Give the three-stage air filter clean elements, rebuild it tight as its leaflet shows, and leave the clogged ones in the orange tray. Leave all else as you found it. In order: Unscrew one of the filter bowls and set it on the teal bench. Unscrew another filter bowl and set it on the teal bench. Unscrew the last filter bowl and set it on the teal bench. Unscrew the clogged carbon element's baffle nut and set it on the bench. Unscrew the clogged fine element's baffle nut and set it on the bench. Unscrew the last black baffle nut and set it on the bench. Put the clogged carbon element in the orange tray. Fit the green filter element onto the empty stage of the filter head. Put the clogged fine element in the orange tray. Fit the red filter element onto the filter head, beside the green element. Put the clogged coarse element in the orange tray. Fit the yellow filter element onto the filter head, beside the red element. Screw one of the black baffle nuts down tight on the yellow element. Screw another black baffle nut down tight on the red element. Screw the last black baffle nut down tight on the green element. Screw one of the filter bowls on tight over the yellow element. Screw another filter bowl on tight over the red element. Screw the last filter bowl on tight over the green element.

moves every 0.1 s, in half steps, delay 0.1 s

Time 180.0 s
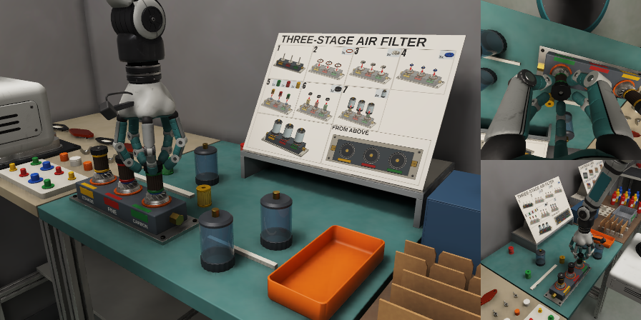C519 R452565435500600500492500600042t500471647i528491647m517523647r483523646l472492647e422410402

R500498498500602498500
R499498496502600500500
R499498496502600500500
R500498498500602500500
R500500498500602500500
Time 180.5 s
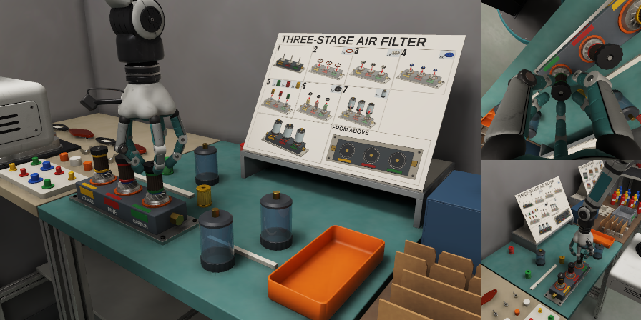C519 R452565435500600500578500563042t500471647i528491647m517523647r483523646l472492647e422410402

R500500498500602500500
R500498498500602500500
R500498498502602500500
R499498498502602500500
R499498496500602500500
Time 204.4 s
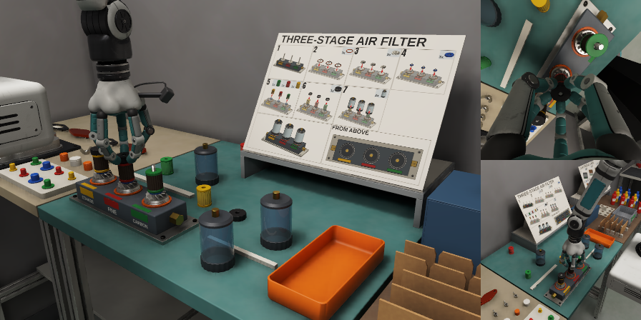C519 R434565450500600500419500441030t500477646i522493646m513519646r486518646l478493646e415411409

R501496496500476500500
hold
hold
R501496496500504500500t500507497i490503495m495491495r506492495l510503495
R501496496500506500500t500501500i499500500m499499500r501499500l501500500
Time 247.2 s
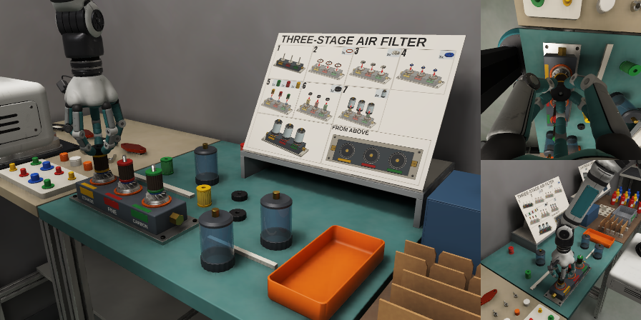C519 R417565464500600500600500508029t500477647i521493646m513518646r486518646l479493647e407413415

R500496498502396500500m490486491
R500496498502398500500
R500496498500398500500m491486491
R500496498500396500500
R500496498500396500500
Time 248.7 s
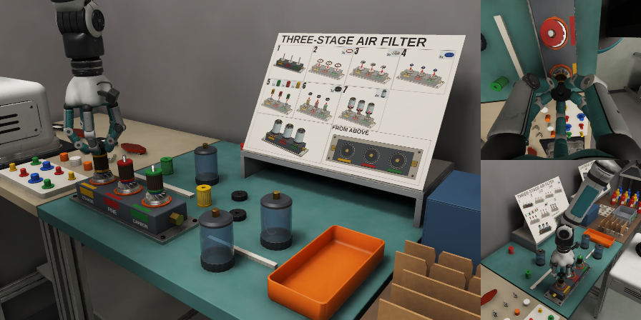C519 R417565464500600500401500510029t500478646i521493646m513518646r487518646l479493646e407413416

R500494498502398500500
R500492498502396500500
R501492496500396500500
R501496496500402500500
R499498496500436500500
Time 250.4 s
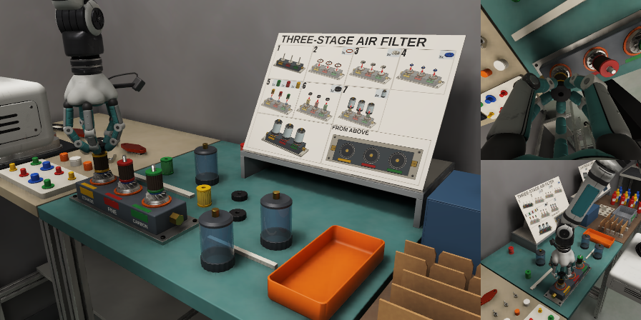C519 R417564464500600500452500412029t500478646i521493646m514518646r487519646l479493647e407413415

R502476500500502500500
R512470509500516500500
R526472527502530500500
R547490553500544500500
R565508571500556500500
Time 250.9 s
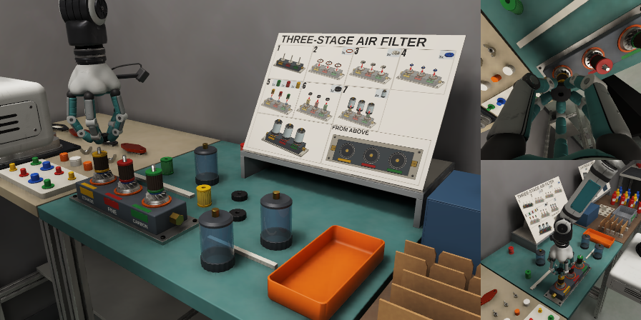C519 R420559467500600500442500419029t500478646i521493646m514518646r487519646l479493647e407411412

R574524584500560500500t500510495i487504493m493489493l513503493
R578534587500558500500t500511495i485504492m492487493r509488493l514504493
R578540587500558498500t500513494i483505491m491486492r510486492l516504492
R578542587500560498500t500513493i483505490m490486491r510486491l517505491
R576544584502560499500
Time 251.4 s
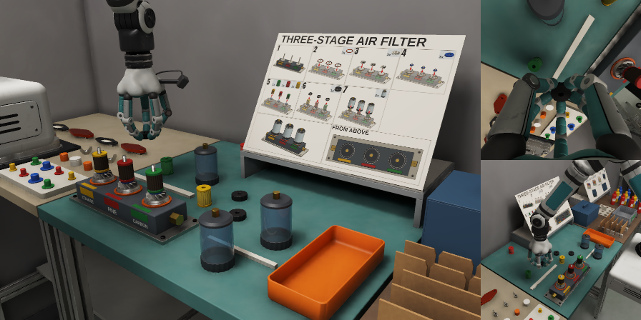C519 R439566490499600499408499461029t500478646i521493646m514518646r487518646l479493646e418424430

R575550582502558499500
R571558579502558499500
R565566573500558498500
R548570555500550498500
R531568534502538499500
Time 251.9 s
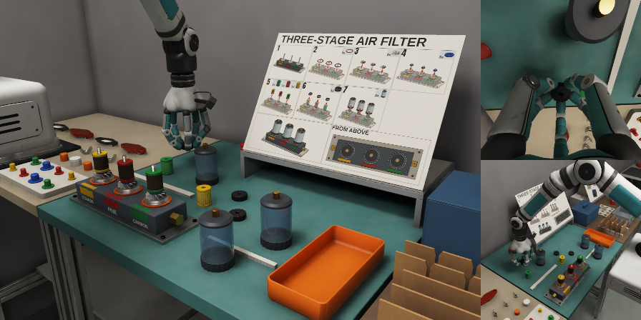C519 R459582513499600499401500516029t500478646i521493646m513518646r487518646l479493646e430448446

R515550516502520499500
R503528503502506499500
R499510498t500511495i486504493m492487493r509488493l514504493
Rt500509496i488503494m494490494r508490494l511503494
hold
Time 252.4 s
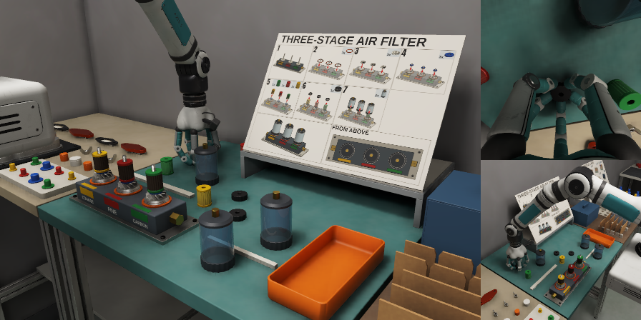C519 R463593519500600499406500534029t500478646i521493646m513518646r487518646l479493646e433460451

hold
R500500498500502500500t500505498i494502498m497495498r504495498l506502498
R500500498500504500500t500501500i499500500m500500501r500499500l501500500
R501500496500506500500t500499500i500500499m500501500r499500500l499500500
R501500496i500500499r499500500
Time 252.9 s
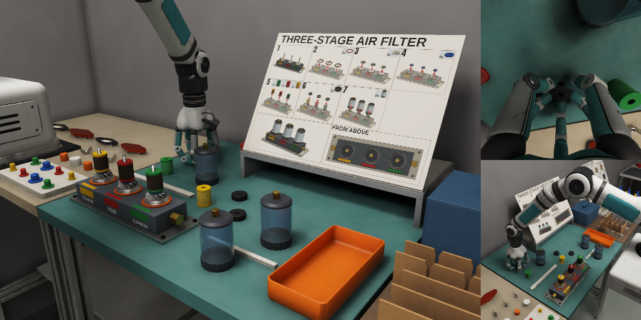C519 R463593519500600500406500535030t500477647i522493647m514519647r487519647l478493647e433461451

R501500496500502500500t500499499i500500499m500500499r499501499
Rt500499500i501500500m500501500r499501500l499499500
Rt500495500i504499500m502503500r497504500l496498500
Rt500495500m503504500r497504500l495498500
Rt500495500i502499500r497504500l495498500
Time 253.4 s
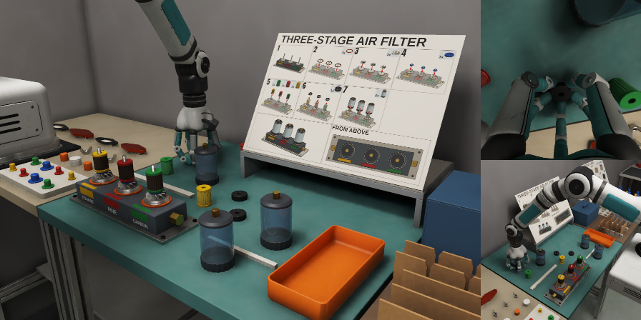C519 R463593519500600500407500537035t500475646i524492646m515520646r486521646l476492646e433460451

R499496498m501501500r497503500l496498500
R499484498t500494500i504499500m503504500r495505500l493498500
R499464496t500493500i507498500m504506500r495506500l492498500
R499430487t500494500i508497500m504506500
R498404475
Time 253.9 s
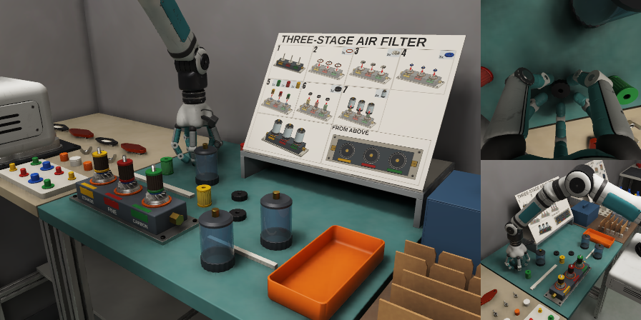C519 R463590518500600500407500537050t500466646i529491646m519526646r480527646l468489646e432458450

R494398449
R488406421
R485422400
R483442385
R483460376
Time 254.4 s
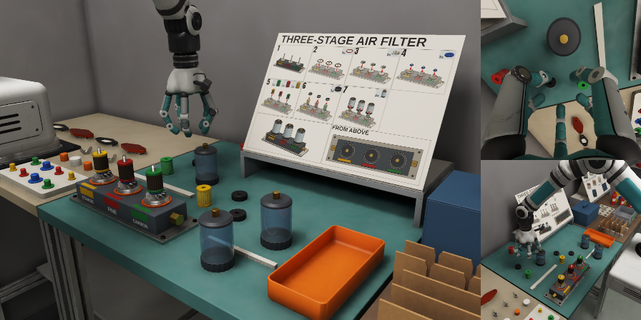C519 R461566502501600500407500537058t500463646i535488646m522529646r478530646l464488646e428433435

R481470374
R482478372
R480482370
R480486370
R482490370
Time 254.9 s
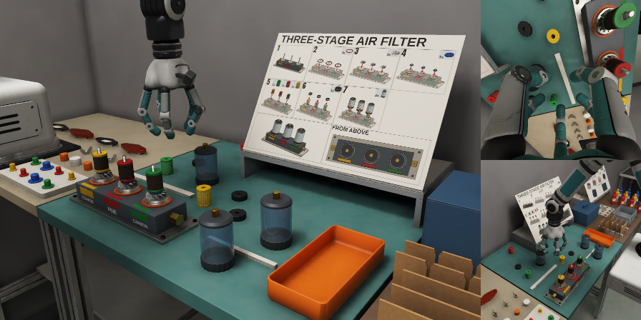C519 R456558468500600500407500537058t500463646i535488646m522529646r478530646l464488646e422415414

R483498376
R484510387
R489524419
R493530451
R497520479
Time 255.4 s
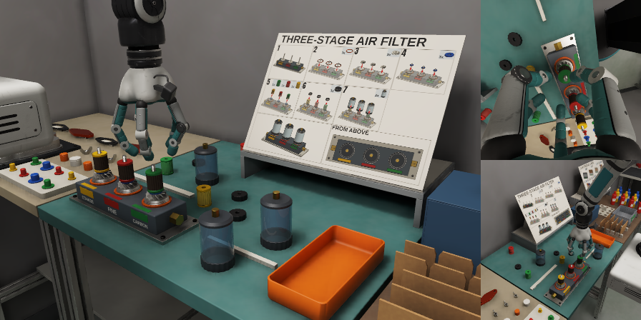C519 R452559438500600500407500537058t500463646i535488646m522529646r478530646l464488646e419409399

R499506494
R499500498500500500500
hold
hold
R500514498t500501500i499501500l501500500
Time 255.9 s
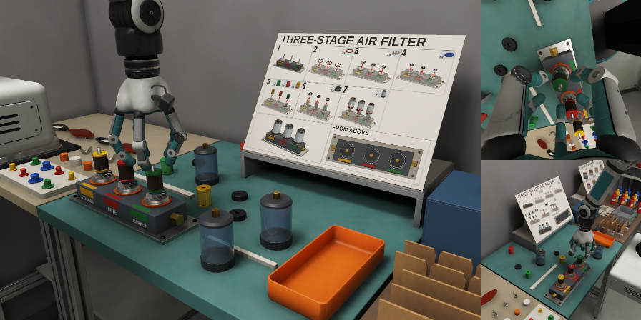C519 R452562435500600500407500537058t500463646i535488646m522529646r478530646l464488646e420409400

R502528499t500505500i496502500m498497500r503497500l504501500
R502530499t500508500i493503500m495494500r505494500l507503500
R500526498t500510500i490503500m494492500r506492500l510503500
R499518498t500511500i489503500m493491500r506491500l511504500
Rt500511500i489503500m493491500r506491500l511503500
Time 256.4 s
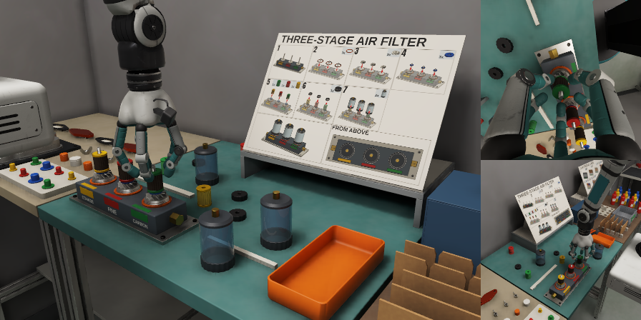C519 R452568435500600500407500537044t500471646i529491646m518525646r482525646l470490646e425412405

R500500498t500505500i490503500m494492500r506491500l510503500
Rt500504500i495502500m497496500r503496500l505502500
Rt500501499i499501499m499499499r501499499l501501499
Rt500506497i493502496m496494496r504495496l507503496
R500496498t500510494i487504492m492488492r508489492l513504492
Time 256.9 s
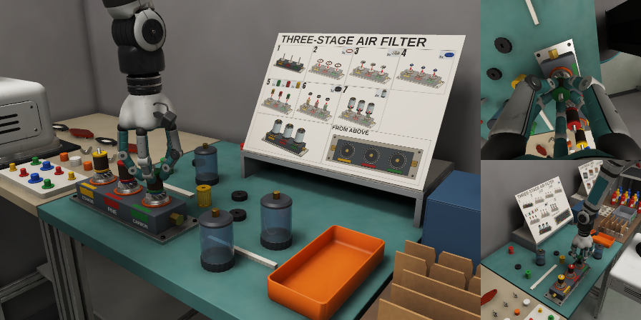C519 R452569435500600500407500537027t500479647i520493647m513518647r487518647l480493647e425413406

R500478498t500512494i483505491m490485491r511486491l517505491
R499456496m490486491l516505491
R499436496r509487492l515505492
R503426497500502500500
R519434490500506500500
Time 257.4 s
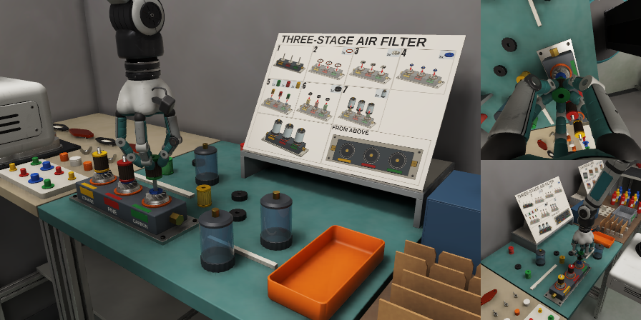C519 R452561435500600500407500537024t500481646i519494646m512517646r488517646l481494646e419409399

R540448479500512502500
R574470464500518502500
R604488453500522500500
R618504444500522500500
R621512443498522500500
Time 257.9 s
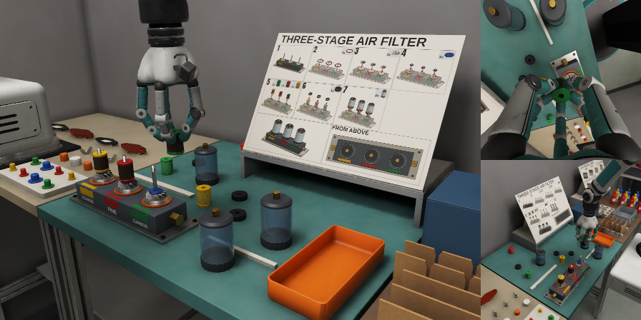C519 R467549428500600501413499549024t500481646i519494646m512517646r488517646l481494646e418406390

R621518443499524498500
R619522442499524498500
R619524442499522498500
R618526444499522498500
R618530444499524498500
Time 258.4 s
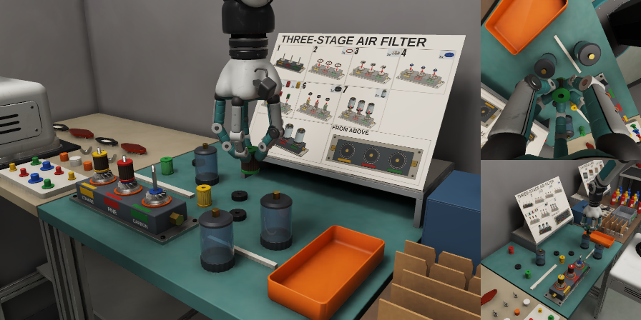C519 R500554414499600500426499567024t500481646i519494646m512517646r488517646l481494646e439414390

R614538445498524500500
R607550450500522498500
R593560457500522498500
R561560469499520498500
R530554485499516498500
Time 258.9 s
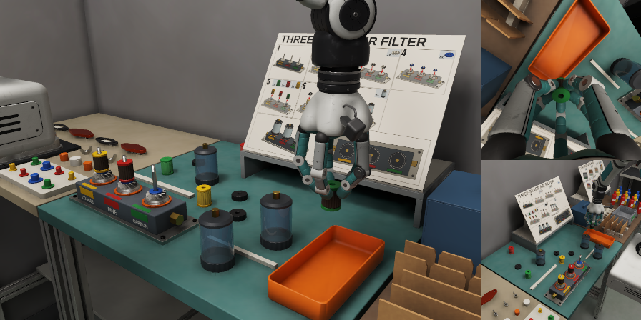C519 R530566400499600501442499581024t500481646i519494646m512517646r488517646l481494646e461430387

R509532496
hold
Ri484506491l515504492
hold
hold
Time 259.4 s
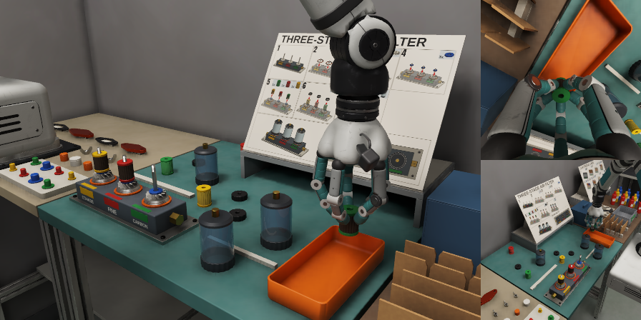C519 R535574398500600500448500585024t500481646i519494646m512517646r488517646l481494646e466436387

hold
R498498501
hold
R496498501
hold
hold
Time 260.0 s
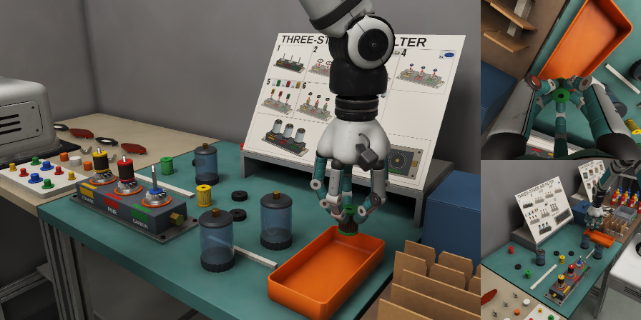C519 R534574399500600500448500585024t500481646i519494646m512517646r487517646l481493646e466436387

hold
R500510498
R500524498
R498536500
R496540499
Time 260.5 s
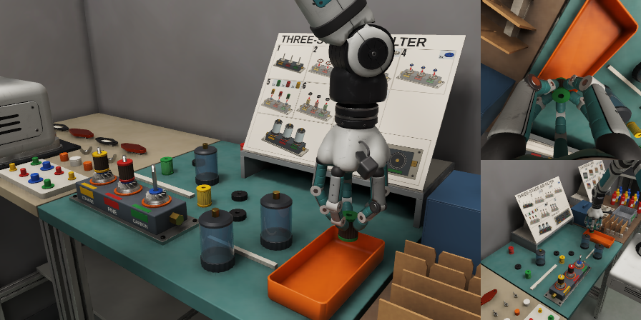C519 R535577399500600500448500585024t500481646i519494646m512517646r487517646l481493646e468438387

R498538500
R498530500
R498520500
R498510500
hold
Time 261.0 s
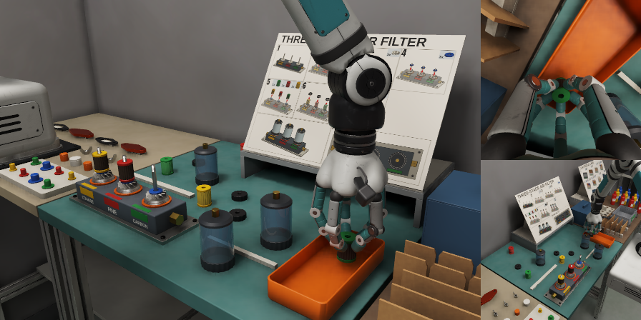C519 R535586399500600500448500585024t500481646i519494646m512517646r487517646l481493646e472444388

hold
hold
R496498499500502500500t500506498i492503496m495493496r505494497l508503497
R498498500500504500500t500499500i499500500m500499500r500499500l501500500
R498498500500506500500i501500500m500501500r500501500l499500500
R498498500500506500500r500500499
